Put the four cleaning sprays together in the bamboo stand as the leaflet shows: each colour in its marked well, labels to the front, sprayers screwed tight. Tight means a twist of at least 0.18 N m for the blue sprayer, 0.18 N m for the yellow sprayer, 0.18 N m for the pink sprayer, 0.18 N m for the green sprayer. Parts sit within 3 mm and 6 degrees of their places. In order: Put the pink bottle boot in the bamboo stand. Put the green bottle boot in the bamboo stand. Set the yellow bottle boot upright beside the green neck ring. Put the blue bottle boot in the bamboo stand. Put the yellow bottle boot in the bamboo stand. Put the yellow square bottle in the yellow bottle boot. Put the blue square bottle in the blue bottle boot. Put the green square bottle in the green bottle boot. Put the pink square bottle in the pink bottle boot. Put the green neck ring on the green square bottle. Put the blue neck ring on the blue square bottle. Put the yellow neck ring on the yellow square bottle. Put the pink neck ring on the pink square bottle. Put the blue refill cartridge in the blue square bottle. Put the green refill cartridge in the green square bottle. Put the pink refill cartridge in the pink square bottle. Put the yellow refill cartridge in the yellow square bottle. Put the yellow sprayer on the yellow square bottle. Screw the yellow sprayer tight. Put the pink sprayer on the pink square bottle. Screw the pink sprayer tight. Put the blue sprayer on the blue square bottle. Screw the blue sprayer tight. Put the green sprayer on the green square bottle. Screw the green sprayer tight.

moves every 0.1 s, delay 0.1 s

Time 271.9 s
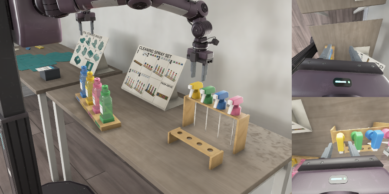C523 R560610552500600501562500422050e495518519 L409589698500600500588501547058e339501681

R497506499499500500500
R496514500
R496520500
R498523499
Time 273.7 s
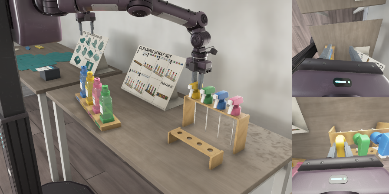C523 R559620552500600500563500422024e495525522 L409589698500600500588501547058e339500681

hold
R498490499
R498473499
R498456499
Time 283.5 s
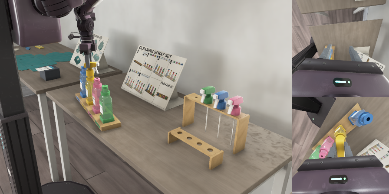C523 R427614611501600500534500594023e475505571 L409589698500600499588501547058e339501681

R500501498500551500500
R500501498500552500500
R500501497500552500500
R500501497500551500500
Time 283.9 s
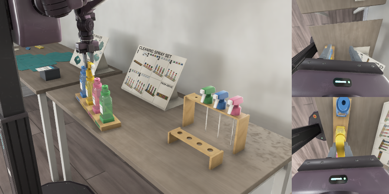C523 R427614612501600500586500552023e477511570 L409589698500600499588501547058e339501681

R500502498500551500500
R500502498500552500500e504513498
R500501497500552500500e500503500
R500501497500551500500e500500500
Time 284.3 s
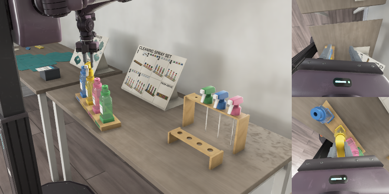C523 R427614611500600500594500466023e479516569 L409589698500600499588500547058e339501681

R500502498499551500500e501503500
R500502498499551500500e497499503
R500501497500551500500
R500501497500551500500e501503499
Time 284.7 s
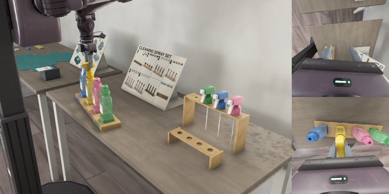C523 R427615612500600500544500410023e479517568 L409589698500600499588501547058e339501681

R500502498499552500500e500499501
R500502498499551500500
R499502497499551500500e501504500
R500502497500551500500e500499500
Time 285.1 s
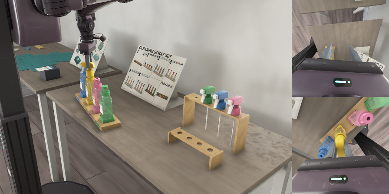C523 R427615612500600500467500406023e479517568 L409589698500600499588500547058e339501681

R500502497500551500500
R500501498499551501500e501502499
R500502498499551501500e500499500
R499502498500551500500
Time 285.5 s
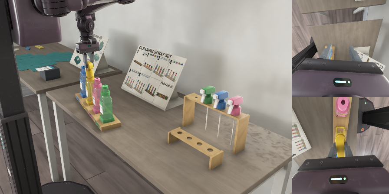C523 R427615612499600500410500456023e480517568 L409589698500600499588501547058e339501681

R499502498500551500500e502510499
R500502498500552501500e501501499
R500502498500548501500
R500501498500529500500
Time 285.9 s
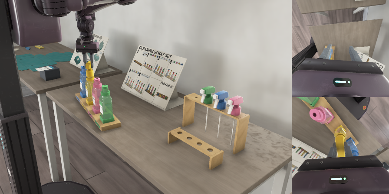C523 R427615611500600501405500532023e480520568 L409589698500600499588501547058e339501681

hold
R500501498500502501500
hold
R499501498500500500525
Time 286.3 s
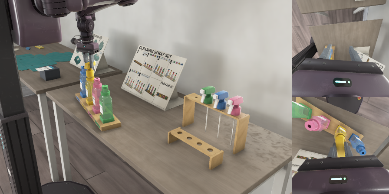C523 R427615611500600501412499548023e480520567 L409589698500600499588501547058e339501681

hold
hold
hold
hold
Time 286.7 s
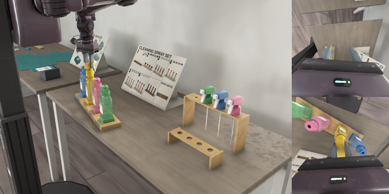C523 R427615611500600501412500548023e480520568 L409589698500600499588501547058e339501681

hold
hold
R500500498
R500497498500499500500
R499484498500493500500e498482500
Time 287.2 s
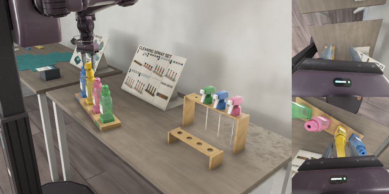C523 R427615611500600500412500548048e480521568 L409589698500600499588501547058e339501681

R499474498500484500500e495465500
R499481498499469500500e494470501
R499493498499454500500e495482502
R499499499500448500500e496488502
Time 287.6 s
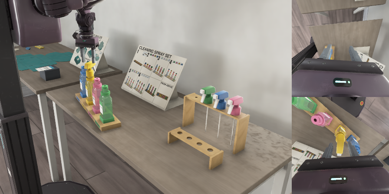C523 R427608611500600500403500522048e479510568 L409589698500600499588500547058e339501681

R500500499500447500500
R500499498500447500500e494486502
R500499498500447500500
R500500498500446500500e492485502
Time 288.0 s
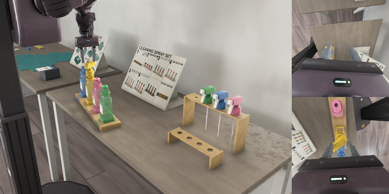C523 R427608611500600499417500445048e476504569 L409589698500600499588501547058e339501681

R500500498500447500500
R500499499500447500500e496492501
R500499499500447500500
R500499499500447500500
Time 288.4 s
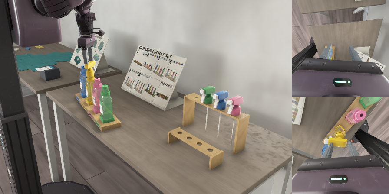C523 R427608611500600499484499401048e473499569 L409589698500600499588501547058e339501681

R500499498500447500500e490485502
R500500498500447501500
R499500498501447501500e488485502
R499499499501447500500
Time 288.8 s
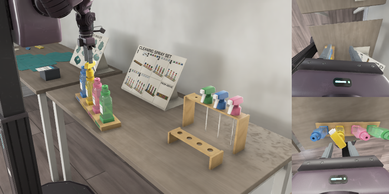C523 R427608611500600499569499428048e468491570 L409589698500600499588501547058e339501681

R500499498500447500500
R500499498500447500500
R500499499500447500500
R500500499500447500500e484486503
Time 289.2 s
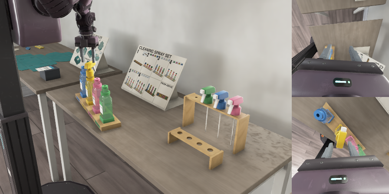C523 R427608611501600500600499502048e462485571 L409589698500600499588501547058e339501681

R500499499500447500500
R500499498500447500500
R500500498500447501500e494495500
R500500498500447501500e501501500
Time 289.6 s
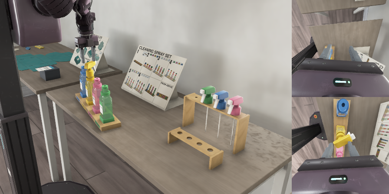C523 R427608611501600500574499567048e457480572 L409589698500600499588501547058e339501681

R500499498500447500500e504503500
R500499498500446500500e500501501
R499499499500447500500e499500501
R499499499500447500500e498499501
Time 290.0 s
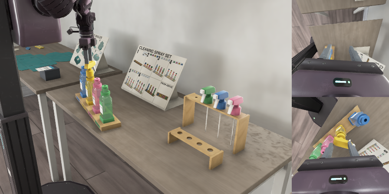C523 R427608611500600500490500600048e457480571 L409589698500600499588501547058e339501681

R499501499500449500500
R500509498500461500500
R500517498500475500500e499511511
R500517499500484501500e507517509
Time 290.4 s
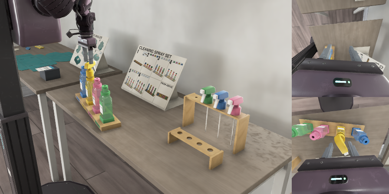C523 R426610611500600500431500572048e454481574 L409589698500600499588500547058e339501681

R501513499500488500500e505513507
R500507498501493500500e501505504
Re500502502
hold
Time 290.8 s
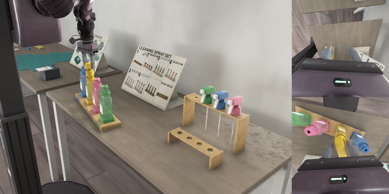C523 R427616611499600500421499561048e455484576 L409589698500600499588501547058e339501681

hold
R500499499500500500460
R501500499500500500460
R501500499500500500460
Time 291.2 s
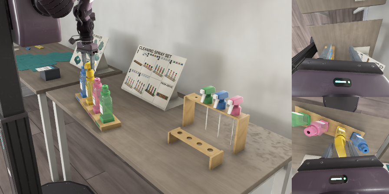C523 R426615611500600500421499561048e455484576 L409589698500600499588500547058e339501681

hold
R499499498500500500460
hold
R499499498500504500500
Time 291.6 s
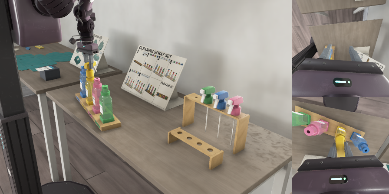C523 R427616611499600500421500561023e455485576 L409589698500600499588501547058e339501681

R500499498500522500500
R500499499500542500500
R500499498500551500500
R500499498500552500500
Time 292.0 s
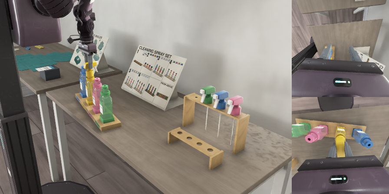C523 R426616611500600500454500589023e461489575 L409589698500600499588501547058e339501681

R500499498500551500500
R500499498500551500500
R500499498499552500500e511514498
R500500498499552500500
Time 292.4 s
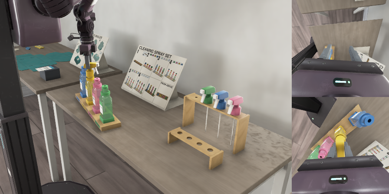C523 R427616611500600501531499595023e467495573 L409589698500600499588501547058e339501681

R500500498499552500500
R500499498499552500500
R500499497499551500500
R500499497500551500500e506513499
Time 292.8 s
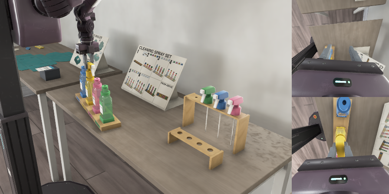C523 R427616611500600501590500543023e473503572 L409589698500600499588501547058e339501681

R499499498499552500500
R499499498499552500500
R499499498499551500500
R499499498499551500500
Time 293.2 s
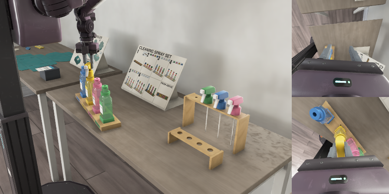C523 R427616611501600501594500466023e476509571 L409589698500600499588500547058e339501681

R499500497499552501500e506514497
R500500497500552501500
R499499498500552501500
R499499498499552501500
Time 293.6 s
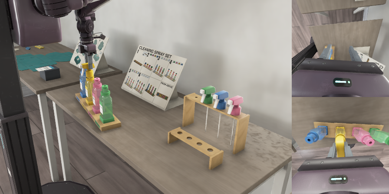C523 R427616611501600500541500409023e478516569 L409589698500600499588501547058e339501681

R499499498500551501500e502512498
R499499498500551501500e499500500
R499499499500552501500
R499499499500552501500e501501499
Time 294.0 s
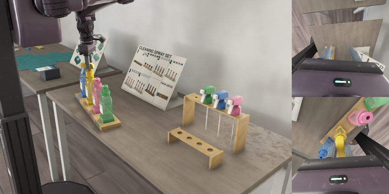C523 R427616611501600500464500407023e479519569 L409589698500600499588501547058e339501681

R499499498500552501500e500496500
R499499498500552501500
R499499499500552501500e502501498
R499499498500551501500e499499500
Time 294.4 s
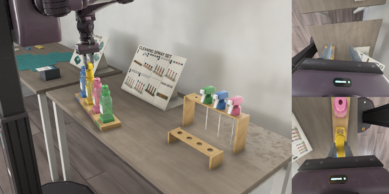C523 R427616611500600500412500453023e479519569 L409589698500600499588500547058e339501681

R499499498500551500500
R499499498500548501500
R500500498500530501500
hold
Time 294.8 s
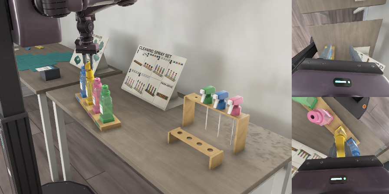C523 R427616611500600500404500528023e480521568 L409589698500600499588501547058e339501681

hold
R499499498500500500500
hold
hold
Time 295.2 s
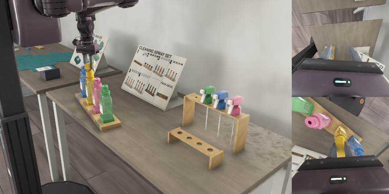C523 R427616611500600500407500536023e480522568 L409589698500600499588501547058e339501681

R500499499500500501525
hold
hold
hold
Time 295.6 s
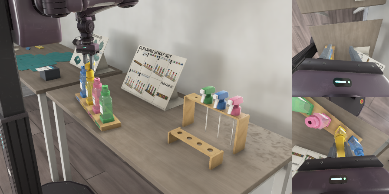C523 R427616611499600500407500536037e480522568 L409589698500600499588501547058e339501681

hold
hold
R500497498500499500500
R500485498500493500500e499482500
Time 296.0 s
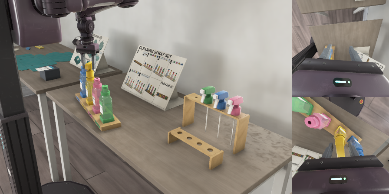C523 R427616611499600500406499535048e480522568 L409589698500600499588501547058e339501681

R500474499500485500500e495466501
R500480499500469499500e495470501
R499493498500454500500e494480502
R500499498500448500500
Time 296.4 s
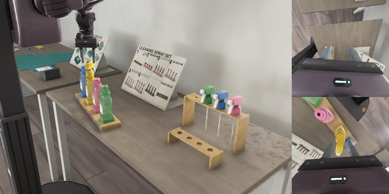C523 R427608611500600500400500500048e479512568 L409589698500600499588501547058e339501681

R500500499500447500500
R500499499500447500500
R500499498500447500500e494485502
R500500498500447500500
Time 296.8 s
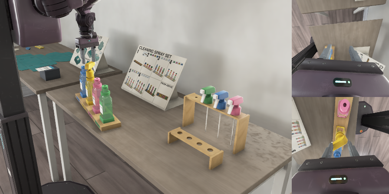C523 R427608611500600499439500420048e476504569 L409589698500600499588501547058e339501681

R499500498500447500500
R499499498501447501500
R500499498500447500500
R501499499500447500500
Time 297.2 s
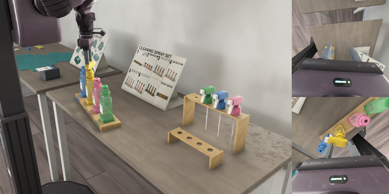C523 R427608611500600499517499401048e473498570 L409589698500600499588501547058e339501681

R500499499500447500500
R500499499501447500500
R500500498500447500500e489485502
R500500498500447500500
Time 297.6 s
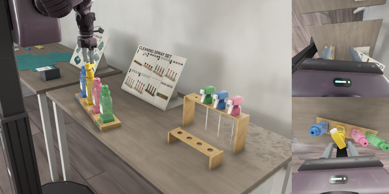C523 R427609611501600500584499445048e469492571 L409589698500600499588501547058e339501681

R499499499500447500500
R499499499500447501500e487485502
R500499498500447501500
R500499498501446500500
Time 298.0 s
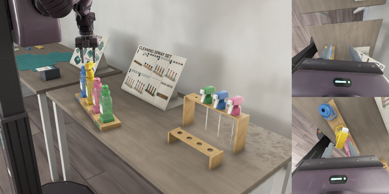C523 R427608611500600500599500514048e464487571 L409589698500600499588501547058e339501681

R500499498501447500500
R500500498500447500500
R500500499500447500500
R500499499500447500500e497498501
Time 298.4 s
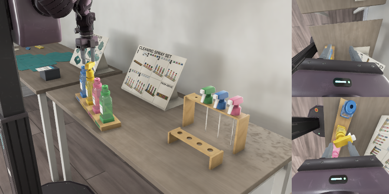C523 R427609611500600500556500583048e458482572 L409589698500600499588501547058e339501681

R499499498500447500500e502502500
R500500498500447500500e502502501
R500500498500447500500e502502501
R500499499500447500500e499500501
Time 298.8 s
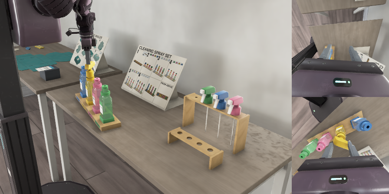C523 R427608611500600500478500598048e457481572 L409589698500600499588501547058e339501681

R499501499500449500500
R499508499500462500500
R500516498500475500500
R500517498500483500500
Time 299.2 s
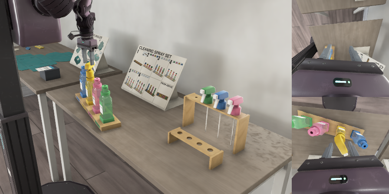C523 R427611611500600500422500563048e454480573 L409589698500600499588500547058e339501681

R500513499500488500500
R500507498500494500500
hold
hold
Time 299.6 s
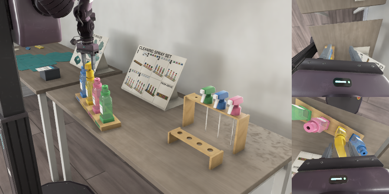C523 R427616611500600500414500551048e453484577 L409589698500600499588501547058e339501681

hold
R500500499500500500460
R500500499500500500460
R500499499500500500460
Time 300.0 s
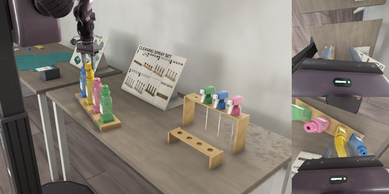C523 R427616611500600500414500551047e453484577 L409589698500600499588500547058e339501681

R500499499501500500460
R500499498501500500468
hold
R500500498500503500500
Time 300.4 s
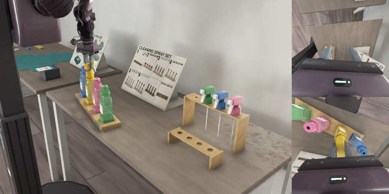C523 R427616611500600500414500551023e453483577 L409589698500600499588501547058e339501681

R499500499500521500500
R499500499500541500500e526519496
R500500498500549500500
R501500498500550501500
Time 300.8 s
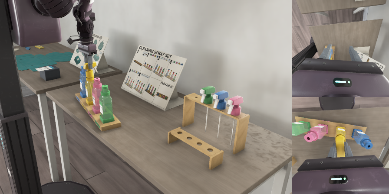C523 R426616611500600500450500587023e461489576 L409589698500600499588501547058e339501681

R500500498500550501500
R499500498500550500500
R499500498500550500500
R500500498500550500500
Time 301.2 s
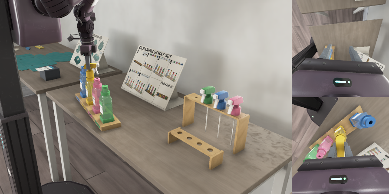C523 R427616611500600501525499597023e468496574 L409589698500600499588500547058e339501681

R500500498500550500500
R500500498500550500500
R500500498500550500500e508514498
R500500498499550500500
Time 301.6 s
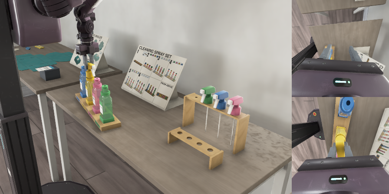C523 R427616611500600501586499552023e472503572 L409589698500600499588501547058e339501681

R500500498499550500500
R500500497499550500500
R500500497499549500500
R500500497499549500500e504508499
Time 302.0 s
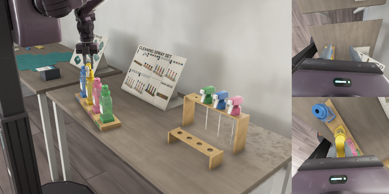C523 R427617612501600501597500478023e476510571 L409589698500600499588501547058e339501681

R499500497499550500500e501505501
R499500498499549500500
R499500498499540500500
R500500498499529501500
